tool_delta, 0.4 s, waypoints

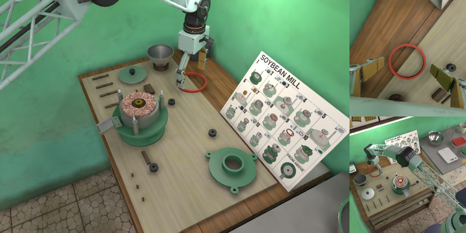R 79 785 1018, 0 100 0, -56 0 -83, 162. Base. Camera 835, 0 72 70, 100 0 0

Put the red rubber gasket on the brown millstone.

R499499524 B500500500
